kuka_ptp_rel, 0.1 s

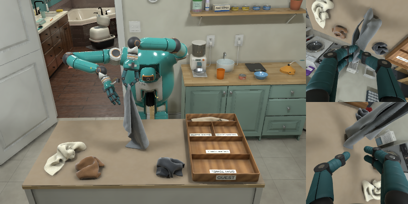R joints 60 90 -50 136 61 -41 84, 455 -189 1040, 63 45 -63, 77 -27 58, 31, tips 0 -24 145, 12 24 147, -12 24 146. L joints 125 21 -79 48 -77 84 160, 573 -93 1206, 34 -16 -93, -21 95 -24, 0, tips 0 6 143, 12 -6 145, -12 -7 145. Torso joints 481. Base. Camera 1977 69 1878, -87 -2 -48, 0 100 -3

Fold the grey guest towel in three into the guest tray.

R: PTP_REL {A1 -0.87, A2 -1.72, A3 0.92, A4 0.42, A5 -3.37, A6 -1.73, A7 5.73}
R: GRIP(31.0)
L: PTP_REL {A1 0.00, A2 0.02, A3 0.00, A4 0.05, A5 0.00, A6 0.00, A7 0.03}
